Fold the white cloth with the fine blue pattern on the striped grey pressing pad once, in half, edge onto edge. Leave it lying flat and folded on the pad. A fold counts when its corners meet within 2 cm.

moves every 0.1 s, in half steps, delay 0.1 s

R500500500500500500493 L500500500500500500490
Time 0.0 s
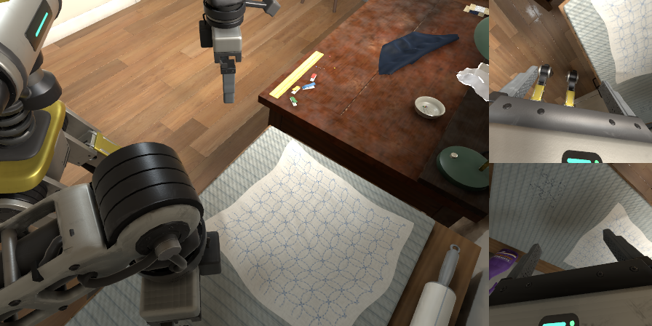C554 R483602275500600500488500599110e420568248 L492605377500600500512500401110e462559442

R502504516500482500500 L518506498499508497500
R503510542500454500481 L546512492498520493477
R504516560500434500500 L572524488497532490500
R505520564500428500486 L588532483494540487476
R505522562500428500500 L597540483495546485500
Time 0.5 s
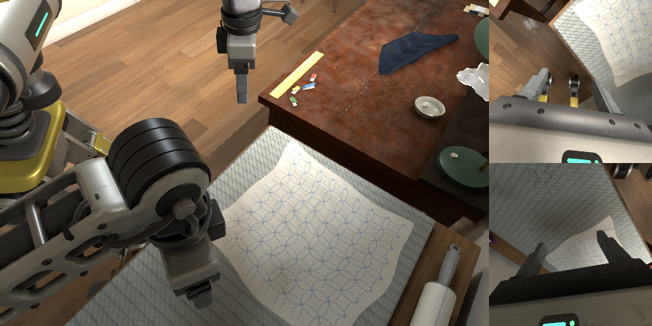C554 R484605284500600500455500589076e422566249 L503608375505600498495498400062e463561439

R505522562500428500486 L597548483496548483479
R504526562502426501500 L591558482494548483500
R504528562502426501487 L584568484494548483500
R504530560501428498500 L570576487494546483500e503542465
R505534558501428498486 L552582488496542483500
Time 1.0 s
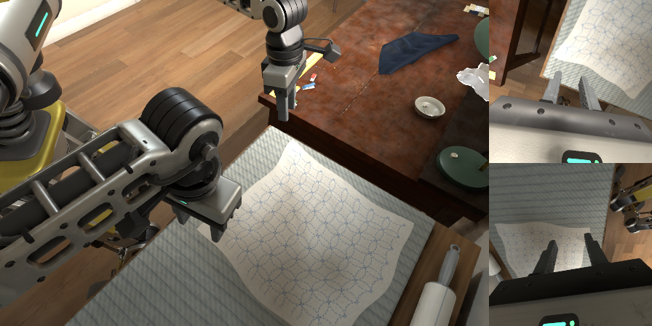C554 R485612301500600499409500541048e431560252 L526623371515598489453497412032e465571428

R503538553500428500500 L533574492495534485500
R503542551502428501500 L517562494497524490500
R503546546502428501500 L507538498498514495500
R503550542500428500500 L503516499
R503556536501426498500
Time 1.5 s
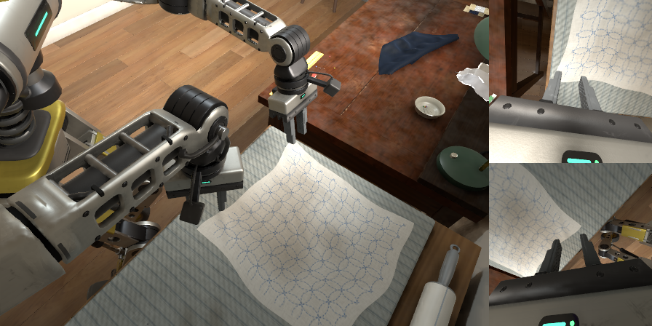C554 R486623314499600500403499475034e441558258 L532638370520596482433500426032e464581424

R502560529503426499497e528510517
R502560518502436501500e523510513
R501556509500450500500e518516509
R500540504500468500500e510520502
R499518502
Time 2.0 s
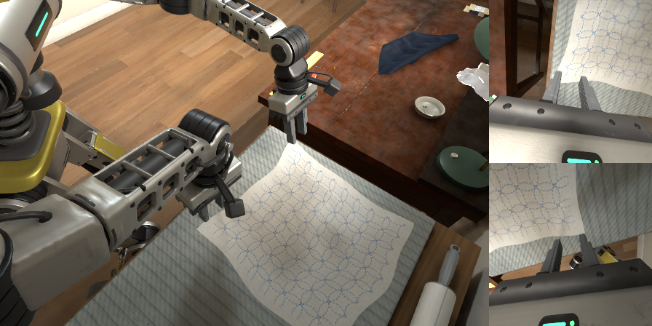C554 R486638320499600500432499427031e448561262 L533638370520596481433500425032e464581424

R500502500
hold
hold
R500510500 L500510500
R500524500 L500524500
R500538500 L498538499
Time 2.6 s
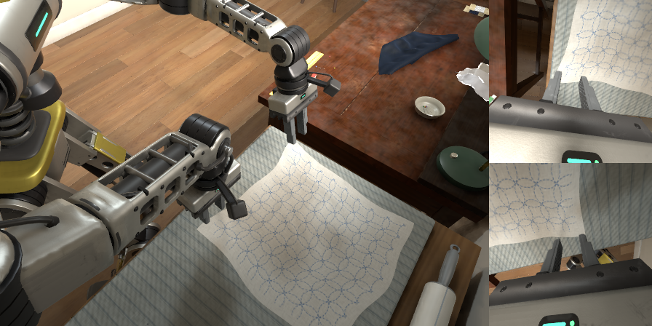C554 R486640320500600500434500425031e449563262 L533639370521596481433500425032e464582424

R501544498 L498546499
R500544500e509526504 L500546500
R500540500e506530500 L502542501
R500534500501500498500e506518502 L500532500
R500524500e505508504 L500522500
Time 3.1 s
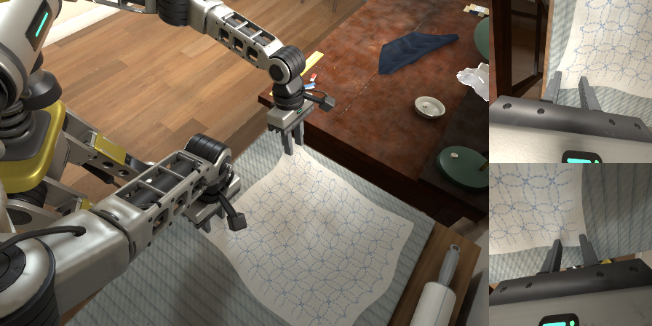C554 R486651320499600500434499425031e451569263 L532650370520596482433500425032e463588422

R500514500e502504501 L500512500
R500512500500500500490 L500512500500500500490
R501512503 L497512497
R506512507500500500490 L494512493501500503490
R509512510502500501490 L492512493501500503490
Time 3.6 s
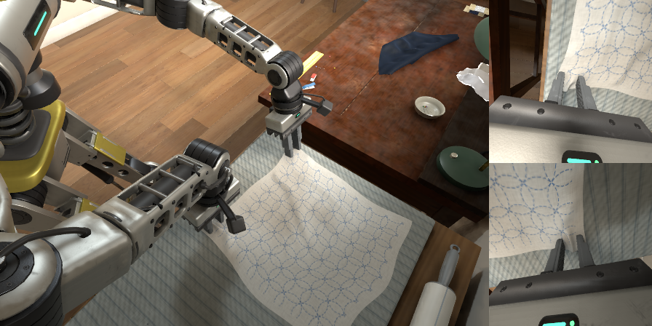C554 R486652320500600500434500425022e452569264 L532652370521596481433500425022e463589422

R509512510502500501494 L491512490501500503491
R509512510500500500494 L491512490499500502494
R509512510 L489512489
R508512507502500501495
R505512504 L493512495501500503500
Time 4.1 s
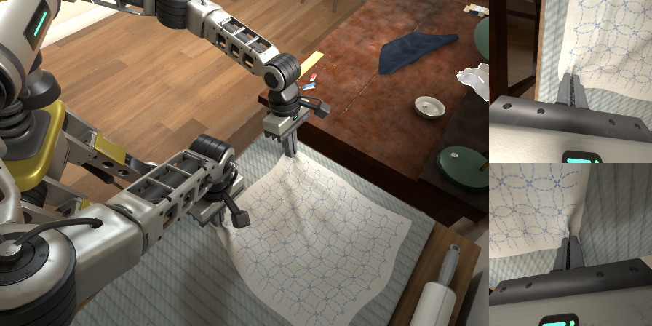C554 R488653323500600499434500425003e454569266 L531652367521596481434500425003e463589422

hold
hold
R502508501 L494510498
R499488502501500498500 L494490498499500502500
R497462501500500496500 L491464501498500499500e508472529
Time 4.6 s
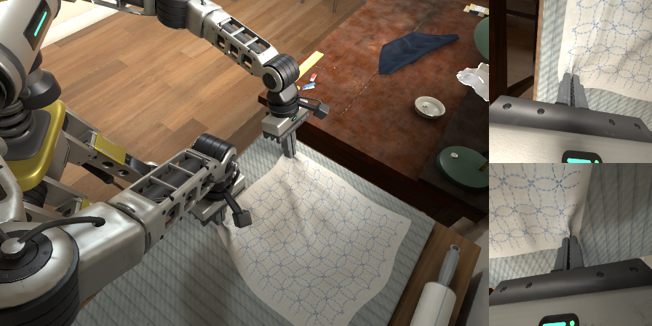C554 R488653323500600500434500425002e454569266 L530652367522596482434501425003e463589422

R494430500499498491500 L488434502495498491495
R486412497498496488500 L480418501493496486500
R479404494497496486500 L473416498489496485500
R475402492498498484500e456472474 L468420498490498483500
R472414493500498485500e458476477 L467432502489498485500
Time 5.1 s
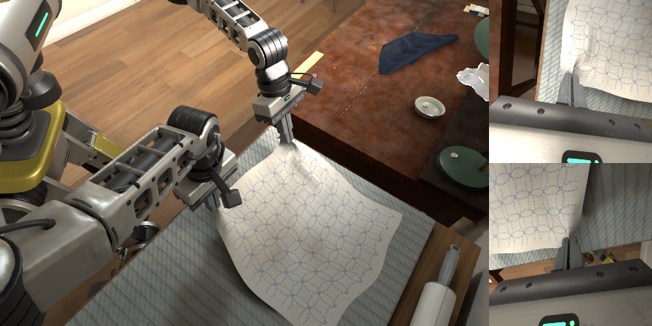C554 R486635322509600499435505424002e447564261 L526636367530593477435502424002e464580436

R472428495498496488500 L467446502490498487500
R475440497497498490500 L470450501494498489500
R477442499499498491500 L469446503496498490500
R470430499500498489500 L464430505494496489500
R463416500499496487500 L458416507490496487500e485454537
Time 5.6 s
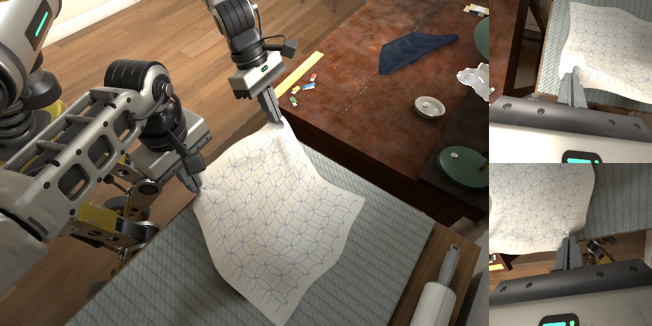C554 R479615321521598499438512423002e438560256 L517619367542586471437504422002e463572448

R461406502497496486500 L454408508491496486500
R461404502499498487500e475468499 L454406508491498486500
R468404500499498487500 L462406504491498486500
R475410499499496487500 L471410502493496486500
R487426495497498490500 L484426498494496487500
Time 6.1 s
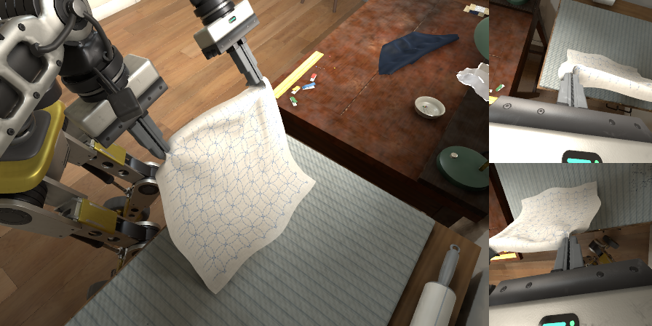C554 R469590321534594498442519421002e431554254 L506595369554577465440505420002e458560457

R498442493499498491500 L495442496494498489500
R513462490 L508464490494500493500
R522482483499500497500 L522482483495500496500
R537504472499500502500 L537504472497500497500
R552520462499500504500 L552520462
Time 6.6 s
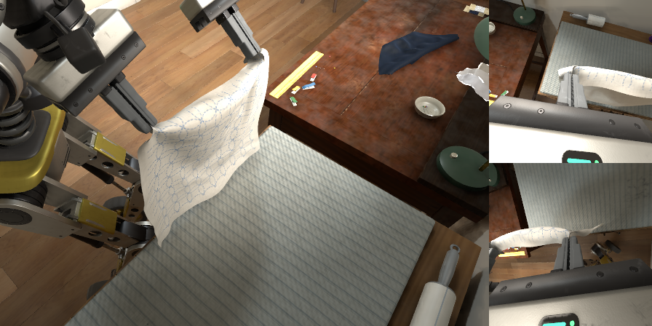C554 R469577319540592498445522420002e429551255 L505582367560570462442506419002e457555457

R567532451500500506500 L565532450498500499500
R576538444499500508500 L574538443496500499500e521520435
R580542439499500508500 L577542440
R577544440499500508500e501514496 L579546441496502499500
R573556445499500508500 L573556445
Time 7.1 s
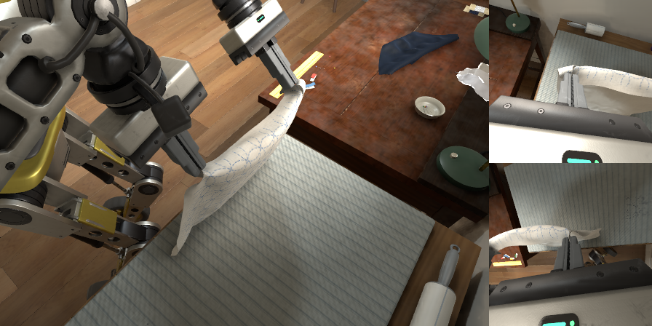C554 R487585306533594497443518419002e430559252 L523590354561569461442505418002e462560442

R567566451498500506500 L567568451496500499500
R557580458498500506500 L556580458497500497500
R548588465499500508500 L546588465497500497500
R536590474499500508500 L537590472496500499500
R528586479500500506500 L528588479
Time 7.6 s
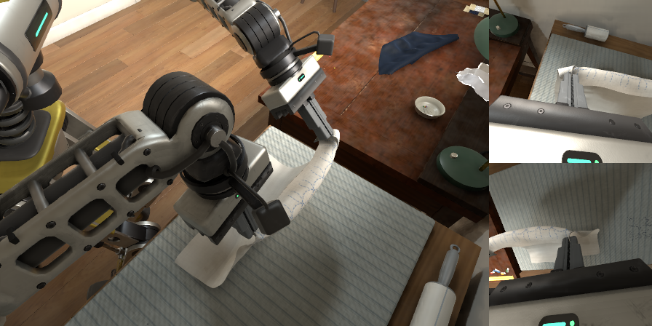C554 R503604293525597496442512419002e433563253 L539608342561568459442503419002e464573424

R520570487499500504500 L519570486498502499500
R514550493 L512550492
R508524497500500500500 L506526496
R501508498 L503510499
hold
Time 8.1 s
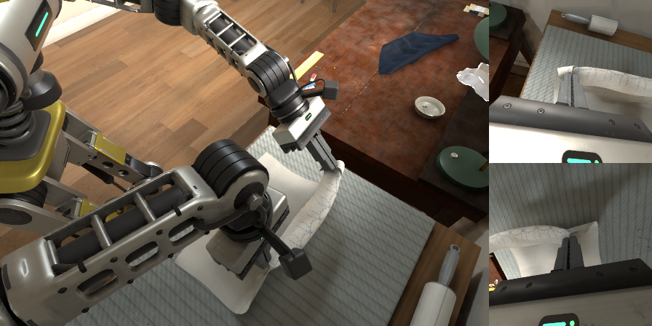C554 R508620290522598495442509419002e436566254 L544624338561567457441502419002e463583416

hold
hold
hold
R499518502 L498516499
R497540501e502500501 L497534501501498503500e498508495
R490556503500500504500 L490546504507498509500
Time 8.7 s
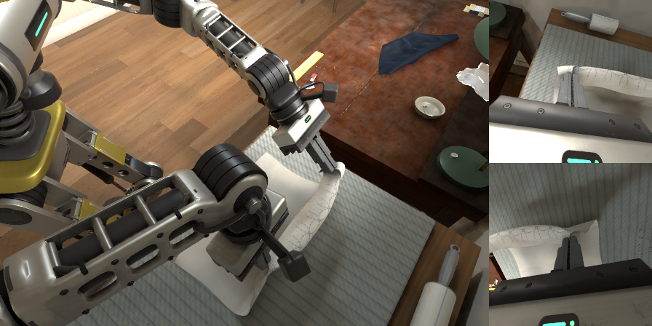C554 R508622290522598496442509419002e436566254 L544627338561567457441502419002e463584415

R482558508502498507500 L481546510512498518500
R467558517503498510500 L468546515516498526500
R457554522503498510500 L455542521519500529500
R448548529502498512500 L446536528521500530500
R442542533502498512500 L441532535521498530500
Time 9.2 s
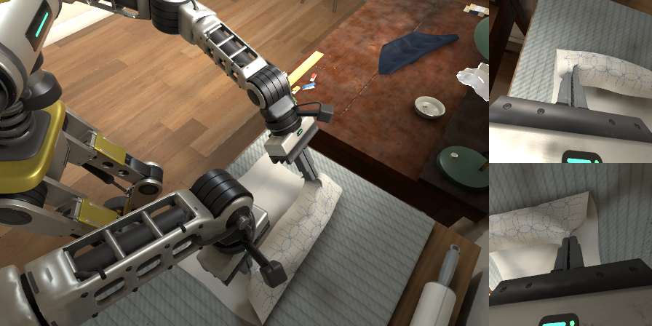C554 R500637294514599497442506419002e436569253 L536638342547582467441501419002e462586412

R438534538502498512500 L437526540521498530500
R437528540502498512500 L434524541521498530500
R440524538502498512500 L439520540519498529500
R445522534503498510500 L445518536519498529500e503490503
R459518527503500510500e507498503 L458518529518498526500e497494492
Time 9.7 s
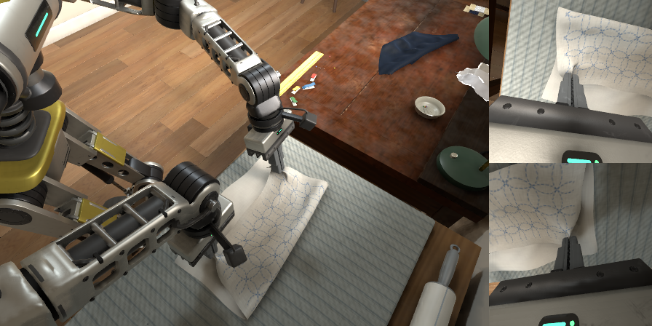C554 R484646304504600499443502418002e435571253 L520645352523596484443500418002e463586417

R471516519502500507500 L470514521513498520500
R487508512500498504500 L483510510508498512500
hold
R500500500
hold
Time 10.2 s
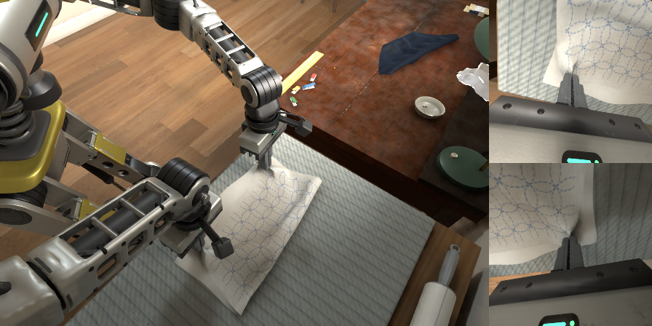C554 R479648307500600500444500417002e436571253 L514648355511599492444500417002e463585415

R500502500 L500502500
R497510501 L498510499
R497518503 L497520497
R500520504 L496522494
R504518506 L496520494
R502512505 L497512497
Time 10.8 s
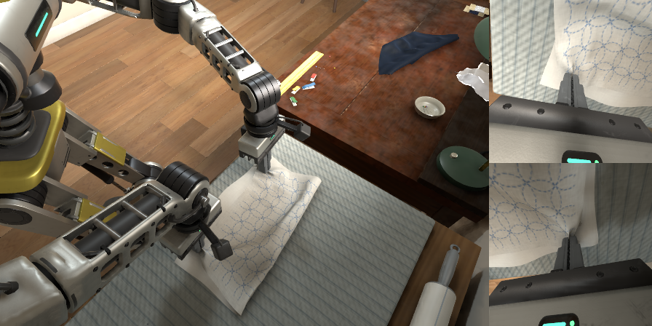C554 R479651308500600500444500417002e437572254 L514651355511599492444500417002e462587414

R502506501500500500510 L498508499500502500510
R501504498
R498504495500500500518 L501506503499500502515
R492504488 L507504509
R488504482500502500513 L511504515500500500513
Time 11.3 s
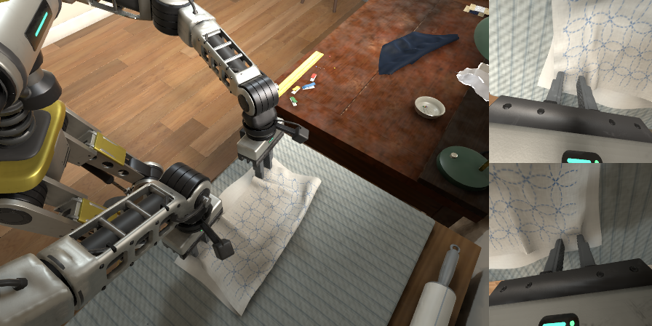C554 R479652308501600500444500417025e438572254 L514652354512599492443500418025e462588414

R487504480 L513504520502500501500
R487502480 L513500520
R491486486 L509486514
R494468493499500502504 L503466508500500500504
R495444502 L495442502
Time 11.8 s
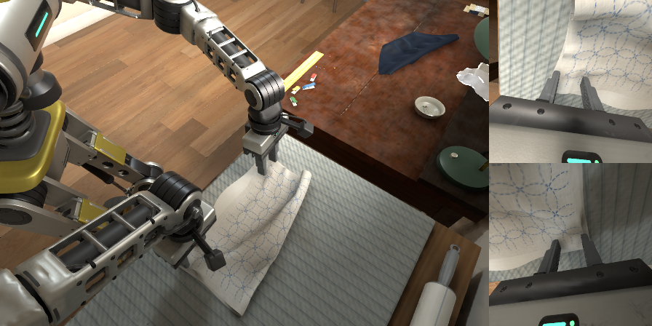C554 R476651304501600500443500418038e432573251 L516651358511599492443500418038e462587416

R493428506500498500511 L490428504500500500511
R491420505 L485420505e507454526
R489420506500500500508 L483418506500500500507e507450524
R490430509 L481428505
R491444507 L483446504
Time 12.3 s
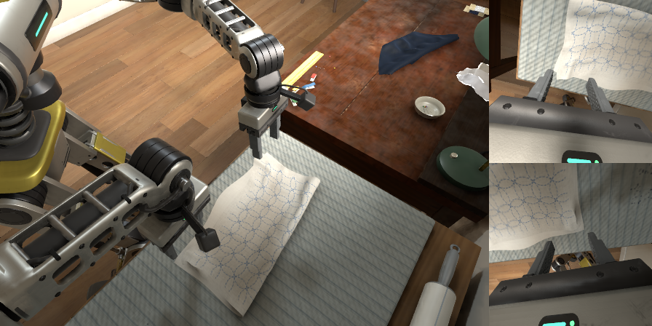C554 R474633305501600500444500417060e428571250 L513632359512599492443500418060e464577422

R494468504 L490470503
R497490501 L497490501
L500500500
hold
R500502500500502500496 L499502502500500500488
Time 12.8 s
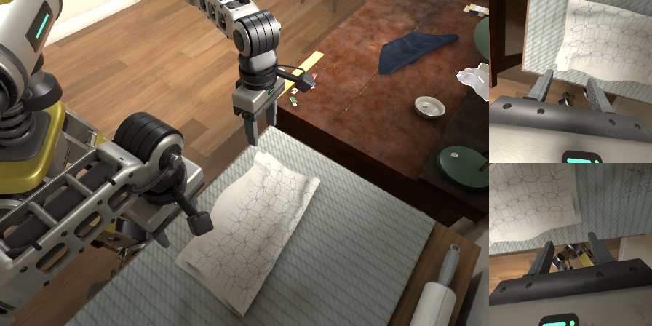C554 R473625306500600500444500417060e428570250 L511625360512599492443500418060e464573424

R506514496500514500500 L502514507497500497500
R510526491500526500497 L504526512496500494487
R511534489500534500500 L504534512494500493500
R510534491502534501497 L504534512494500493487
R510534491500534500500e504498501 L504534512495500491500
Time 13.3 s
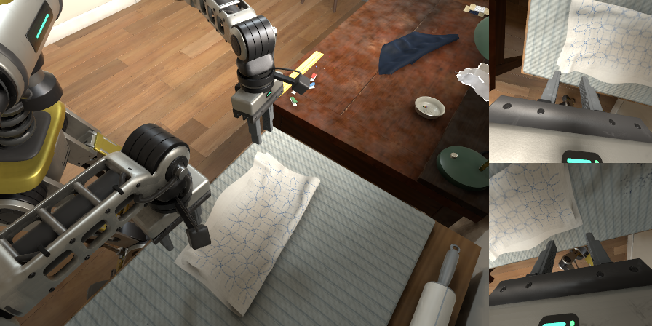C554 R475630305500600500431500428053e428571250 L511629362515598490443500418035e465576429

R510534491500534500496 L504534512495500491488
R507534492500534500500 L502536512494500493500
R507536494500534500500 L503536510494500493491
R507534494500534500500 L503534508495500491500
R505536493500534500500 L503534508495500491500
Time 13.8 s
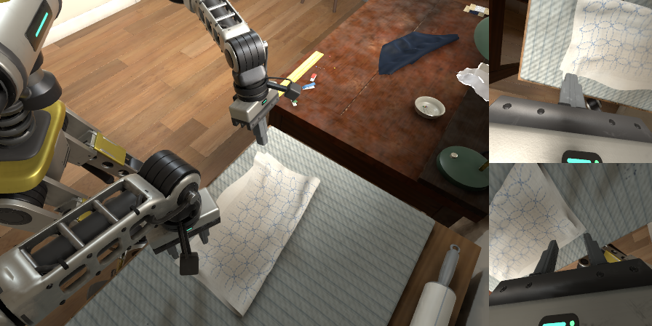C554 R477639302500600500412500453046e429572250 L512639365522596485443500418000e464582436

R504536495500534500500 L502536505494502493500
R503536497500532500497 L503534503494502493500
R503532499500528500500 L501532503498500495500
R503528499500520500500 L499528502
R503524499500510500500 L500524500e499506497
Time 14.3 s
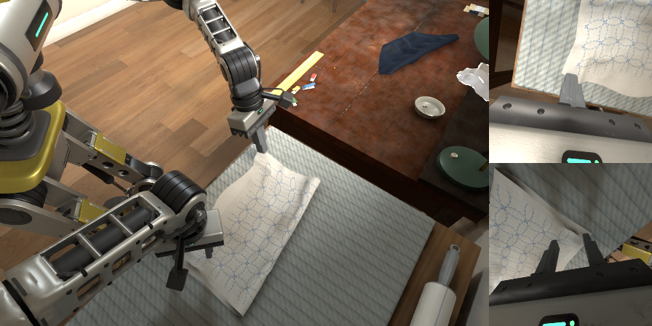C554 R478648301500600500402500481043e431573251 L513648366528594480443500418000e463587440

R504520500 L500518500e498504499
R504512501 L500510500e501500498
R502504501 L502506501e501500498
R498504499 L506504500
R496504499500500500507 L510504502
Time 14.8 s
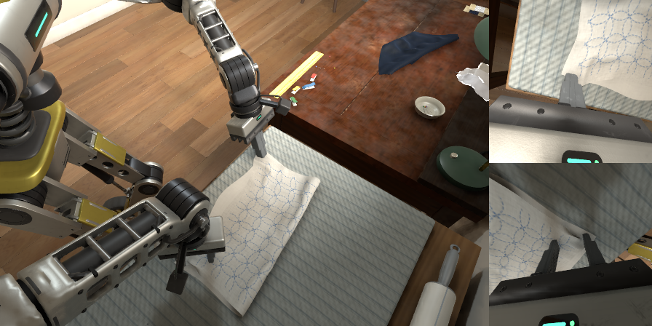C554 R479652301500600500401500486043e433574252 L513652366528594481443500418000e463588440

R494504500 L512504503
R494504500500500500506 L512504503
R494504500 L512504503
R494504498 L510504502
hold
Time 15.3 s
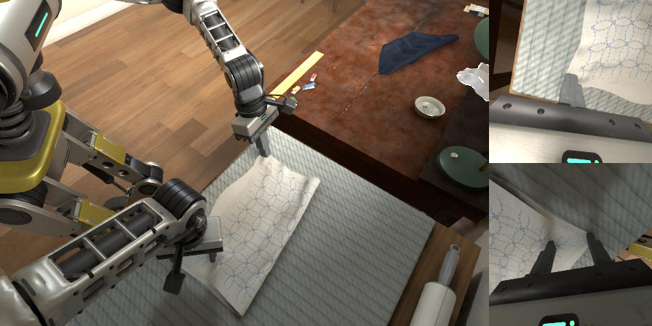C554 R478652301501600500401501486055e432574251 L515652367528594480443500418000e463588439

R496500499 L502500501
R496486499 L499486502
R497466501 L499466502500500500510
R497444503 L492440503
R494430504500500500503 L485426505500500500530
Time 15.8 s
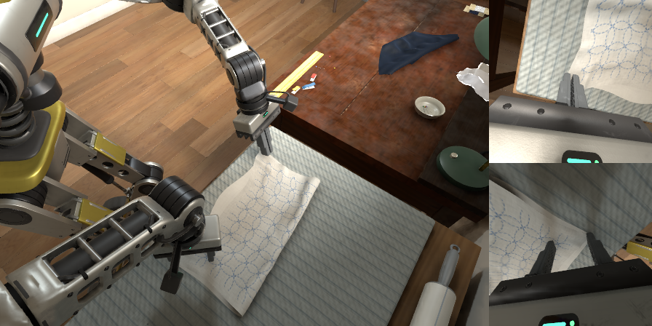C554 R477649301500600500401500486056e430574250 L516648367528594481443500418010e463587439

R491420505 L477420508
R490418509 L472420510500500500521e498456527
R490428509 L471430512e499456523
R491446507 L477446510
R494472504 L487472506
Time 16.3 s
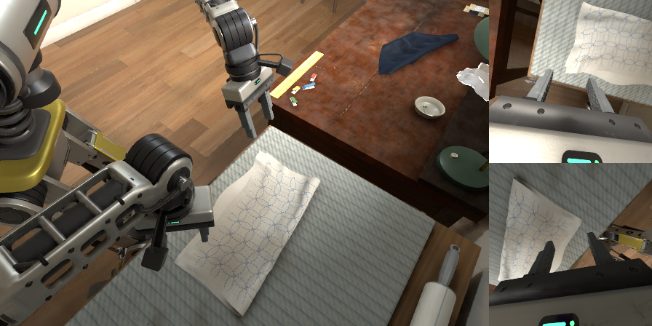C554 R475629303501600500401501486059e427571249 L510628369529594480443500418060e463576445

R499488502
hold
hold
L505510483496520499504
L510520465494540498510
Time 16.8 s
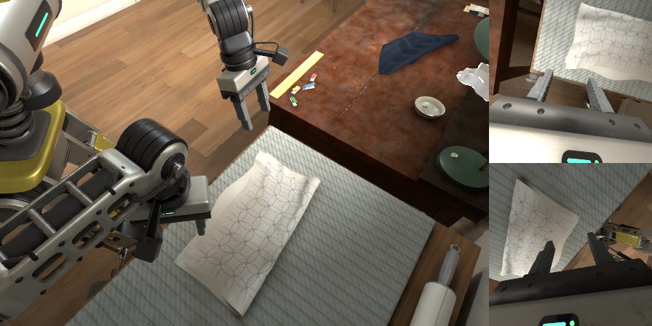C554 R474625303500600500401500486059e426571249 L508624370528594481443500418060e463574447

R500502500 L513526456493550497500
L513526456493552497505
L511530457491552496500
L511532457491552494505
L510534459491554494500
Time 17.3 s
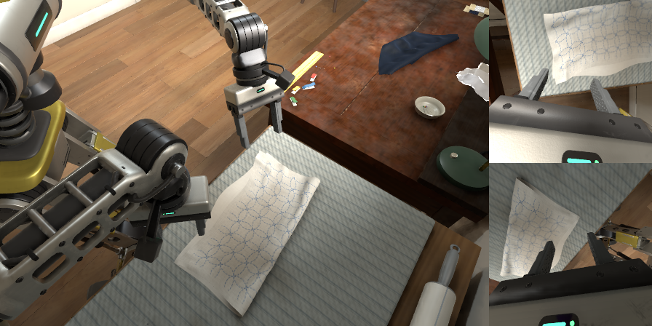C554 R474625303500600500401500486059e426571249 L511631360518592464414497449075e464582441

L508534462491554494503
L507536466491554494500
L508538469493552495500
L506544474493550495500
L503544482493544495500
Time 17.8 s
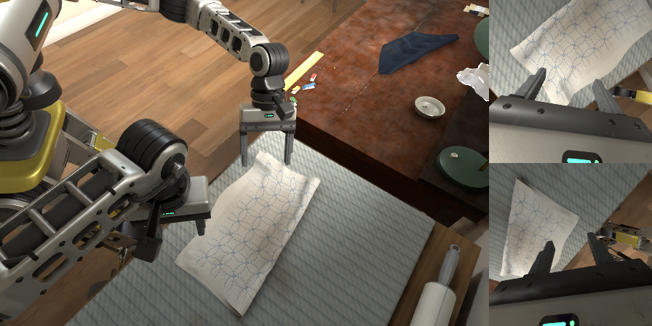C554 R474625303500600500401500486059e426571249 L514640350501588453400499496083e463591428

L502538490497526497500
L500530494499510497500
L501524498
L500522500
L500514500
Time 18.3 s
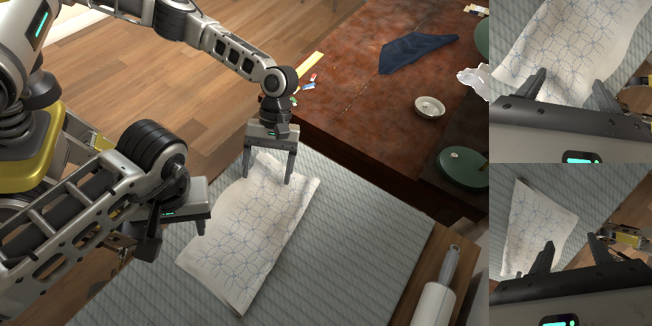C554 R474625303500600500401500486059e426571249 L514650347492587451402501517083e461595418

L502508501
hold
L504506500500500500505
L507506498
L507506498501500498505
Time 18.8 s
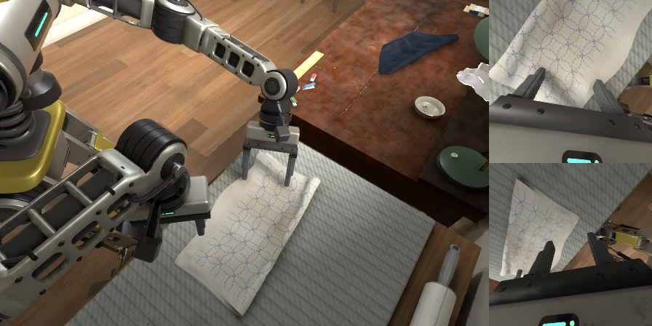C554 R474625304500600500401500486059e426571249 L514651347492586450402501517088e461595416

L509506499
L508506501501500498506
L508506501
hold
hold
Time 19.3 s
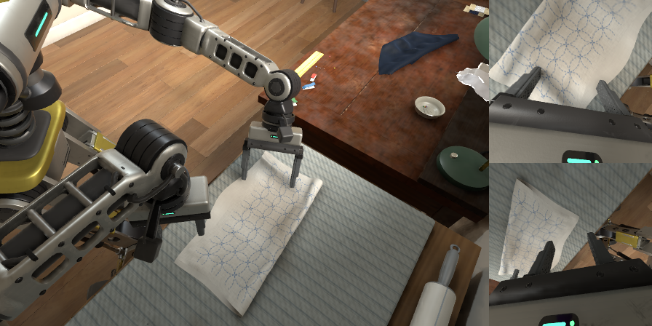C554 R474625303500600500401500486059e426571249 L515651347492586450402501518100e460594413

L504502501
L504488501501498498497
L503468503501498498490
L498442510e515474538
L495426517500500500510e518462548
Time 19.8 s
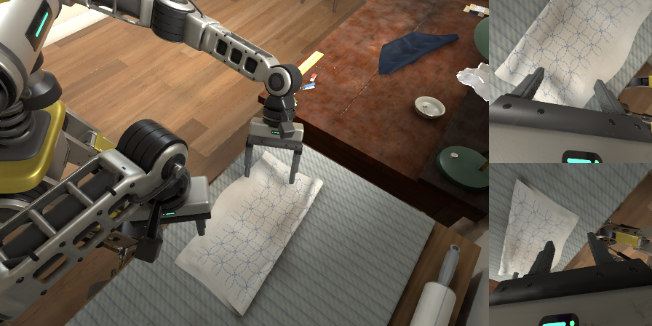C554 R474625303500600500401500486059e426571249 L516647347493587450401501517090e461593415

L495418524e515462549
L492420527
L492430527
L492446525
L495468513
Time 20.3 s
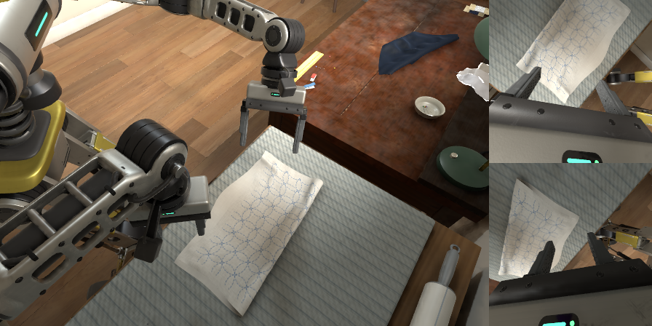C554 R474625303500600500401500486059e426571249 L514627353493587451401501517100e464584428

hold
hold
L500502500
hold
hold
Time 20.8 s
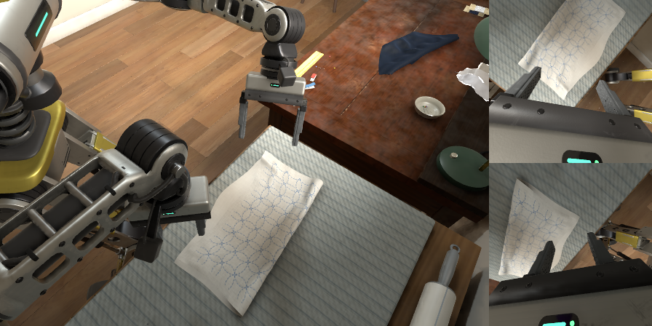C554 R474625303500600500401500486059e426571249 L513624355493587450401501517100e464583430

hold
hold
hold
hold
hold
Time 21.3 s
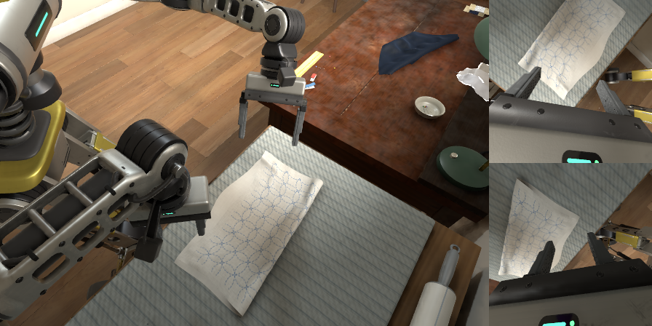C554 R474625303500600500401500486059e426571249 L513624355492587450401501517100e464583430

done
